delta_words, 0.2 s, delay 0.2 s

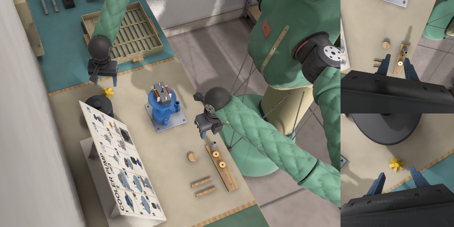R -210 1231 916, 0 100 0, -100 0 5, 68. L 192 1155 646, 0 100 0, 92 0 40, 37. Base. Camera 1306, 4 85 53, 100 -5 0

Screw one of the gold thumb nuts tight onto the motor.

L right 56 down 55 near 54 ccw 32 B500500500
